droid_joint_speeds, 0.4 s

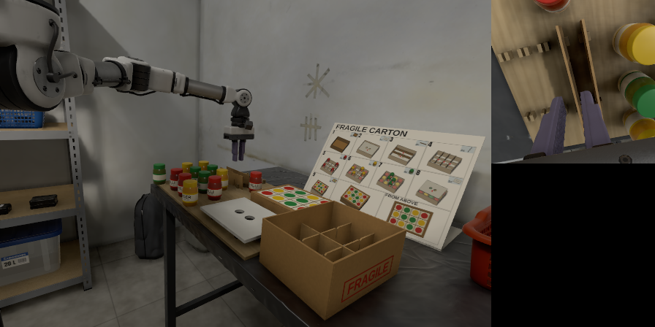R joints -55 99 102 70 78 82 76, 828 226 111, 0 0 -100, -100 -2 0, 18. Torso joints 600. Base. Camera 300 -546 302, 58 79 -22, 81 -58 6

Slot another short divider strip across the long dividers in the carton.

[0.01, -0.12, 0.08, -0.01, 0.08, -0.11, -0.01, 0.84, 0.000, 0.000, 0.000, 0.000]
